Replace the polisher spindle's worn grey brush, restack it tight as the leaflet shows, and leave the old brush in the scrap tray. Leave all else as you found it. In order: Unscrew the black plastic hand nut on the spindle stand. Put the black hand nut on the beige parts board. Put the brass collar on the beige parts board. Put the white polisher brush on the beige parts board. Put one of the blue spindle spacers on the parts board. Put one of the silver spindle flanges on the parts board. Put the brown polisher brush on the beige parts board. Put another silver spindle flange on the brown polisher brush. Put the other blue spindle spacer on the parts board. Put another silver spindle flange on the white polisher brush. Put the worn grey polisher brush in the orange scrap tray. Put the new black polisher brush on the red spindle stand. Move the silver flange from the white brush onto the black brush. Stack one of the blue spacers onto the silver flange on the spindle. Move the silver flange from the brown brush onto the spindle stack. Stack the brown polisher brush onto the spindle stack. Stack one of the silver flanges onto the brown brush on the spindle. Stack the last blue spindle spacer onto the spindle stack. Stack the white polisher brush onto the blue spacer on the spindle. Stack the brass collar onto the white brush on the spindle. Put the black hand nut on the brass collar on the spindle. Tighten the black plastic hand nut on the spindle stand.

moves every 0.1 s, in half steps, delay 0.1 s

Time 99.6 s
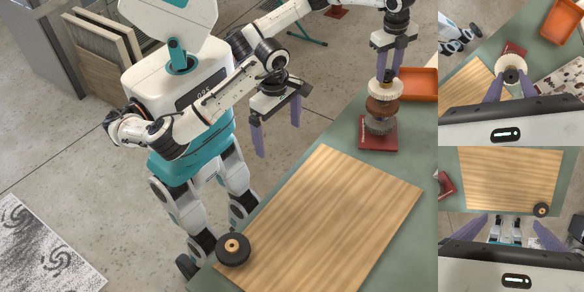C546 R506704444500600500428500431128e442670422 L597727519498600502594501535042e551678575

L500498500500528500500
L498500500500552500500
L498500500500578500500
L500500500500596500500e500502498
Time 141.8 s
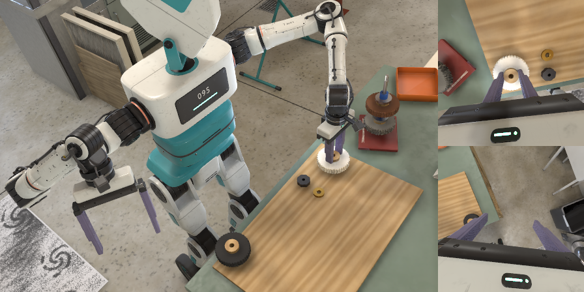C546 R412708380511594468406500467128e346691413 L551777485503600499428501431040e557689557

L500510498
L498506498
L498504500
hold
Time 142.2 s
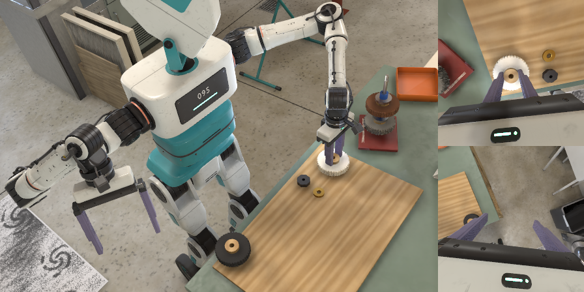C546 R412708380511594468406500467128e346691413 L551780484503600499428501431040e558690556

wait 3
L500500500
L502500500
L502502500500500500520
L502500500
hold
hold
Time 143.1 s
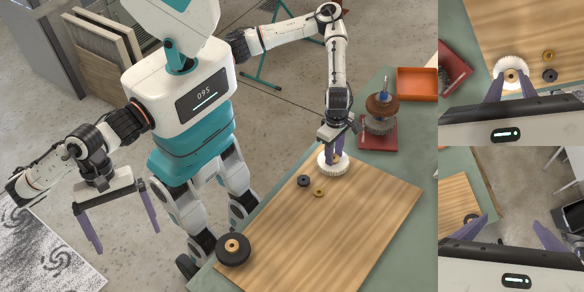C546 R412708380511594468406500467128e346691413 L551780485503600499428501431040e558690556

hold
hold
hold
hold
L500492500
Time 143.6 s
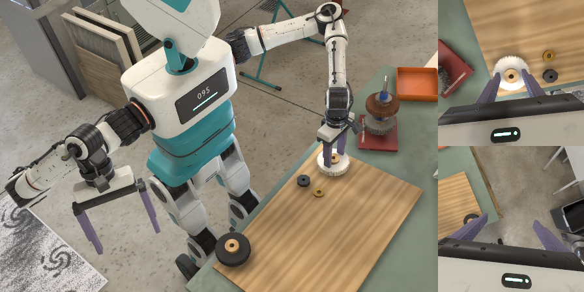C546 R412708380511594468406500467128e346691413 L552780484503600499428501431060e558690556

L500480500
L502462502
L509444506500500500497e495476513
L521430514e492472522
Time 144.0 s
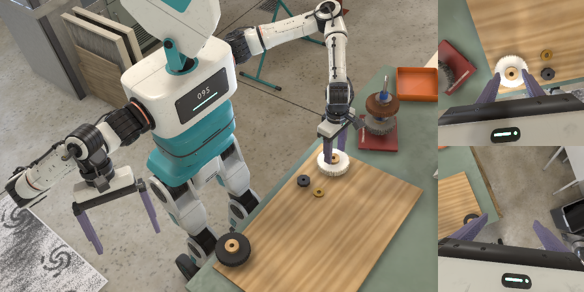C546 R412708380511594468406500467128e346691413 L552774485503600499428501431060e557689557

L529420521500500500505e491476528
L531416524e491478528
L531416524e490478522
L531418524e491480518
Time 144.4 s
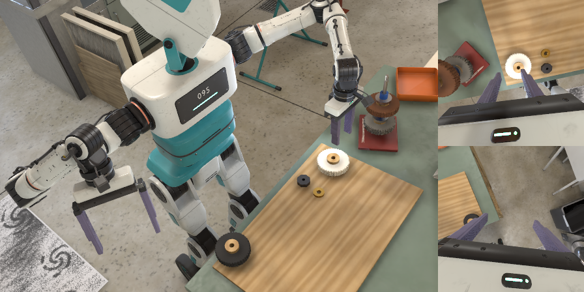C546 R412708380511594468406500467128e346691413 L558756489503600498428501431055e555683564

L529418525502500502496e491480516
L531418524e490478510
L533418522502500500500e491478506
L531418522e491478504
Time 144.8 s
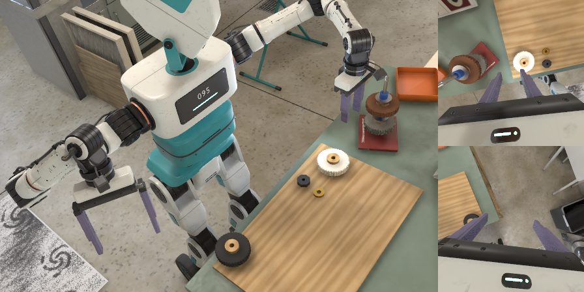C546 R412709380511594468406500467128e346691413 L565738495502600498428500431051e553679568

L532422526502500500497e491478504
L539438531502500500507
L548456533
L558476543
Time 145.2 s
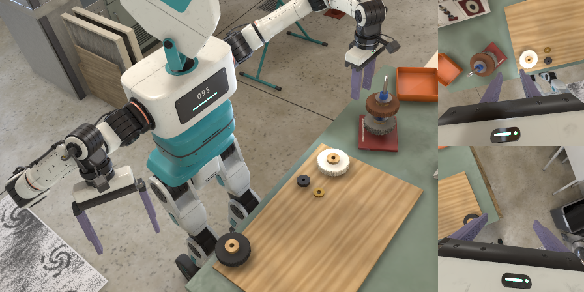C546 R412708380511594468406500467128e346691413 L573722501502600499427501431048e552674569

L566490554
L571496557500500498500
L570498553e498504513
L560506545e499502506
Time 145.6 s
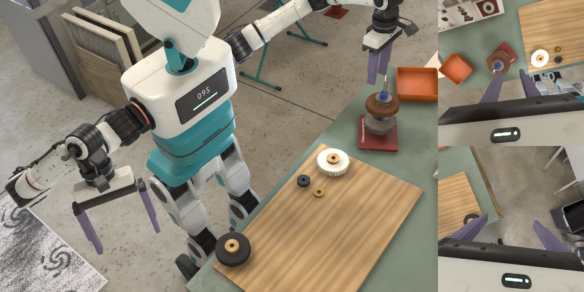C546 R412708380511594468406500467128e346691413 L588719512502600498427500431048e552676572

L546514534e501506506
L529528521
L515540511
L505550505
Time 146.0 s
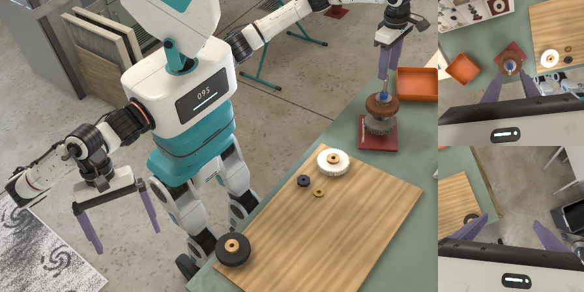C546 R412708380511594468406500467128e346691413 L596724519502600499427501431048e552678574

L502552502
L500554500
L498552498
L498546500
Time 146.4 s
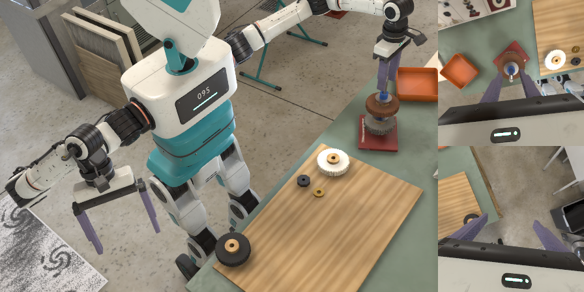C546 R412708380511594468406500467128e346691413 L597736519503600499427501431048e553683577

L502538500
L502530500
L500524500
L498520500
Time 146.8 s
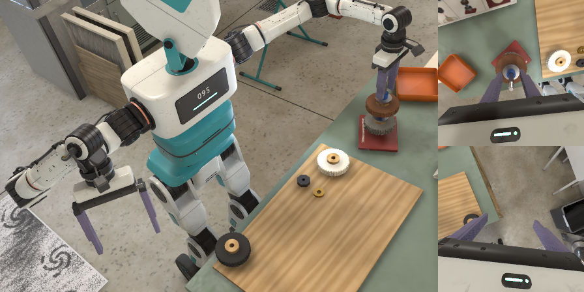C546 R412708380511594468406500467128e346691413 L597744519503600499428501431048e553686579

L498516500
L500512500e498496500
L500508500
hold
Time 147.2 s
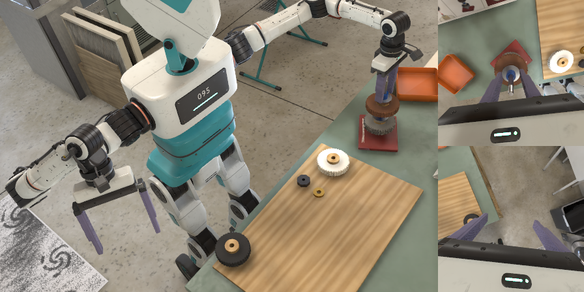C546 R412709380511594468406500467128e346692413 L597747519503600499427501431048e553687579

hold
hold
L500500500500500500494
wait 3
L500500500500500500494
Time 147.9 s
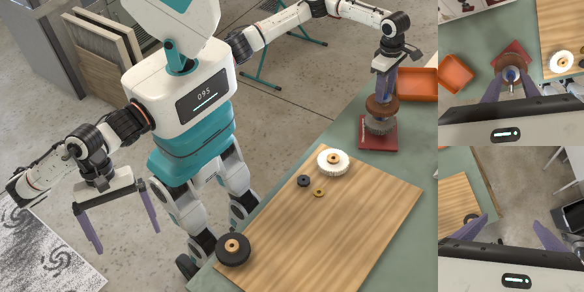C546 R412708380511594468406500467128e346692412 L597747519503600499427501431045e553687579

L500500498500500500494
L500500500500500500494
L500500500500500500494
L500500500500500500494
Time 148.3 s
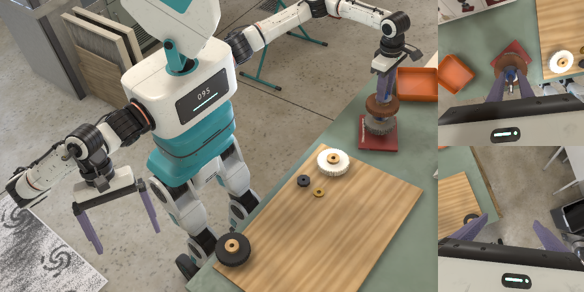C546 R412708380511594468406500467128e346692412 L597747519503600499427501431033e553687579

L500500500500500500494
L500500500500500500494
hold
hold
L500500500500500500494
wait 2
